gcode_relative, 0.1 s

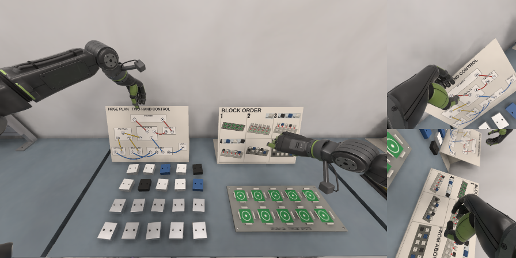R 473 -365 1035, 64 -30 -71, 42 91 0, 10, tips 17 29 106, 18 65 108, 6 43 74, -10 40 66, -21 39 60. L 617 237 1162, -9 1 -100, -99 13 9, 30, tips 15 -24 124, 21 -69 125, 4 -69 125, -12 -70 121, -28 -72 109. Base. Head 0 40. Camera 108 -1 1447, 76 0 -65, 0 -100 0

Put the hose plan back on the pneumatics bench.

T1 G91 G1 X0.0 Y0.0 Z0.0 A0.0 B0.0 C0.0 S10.8
T2 G91 G1 X2.4 Y-0.4 Z-0.1
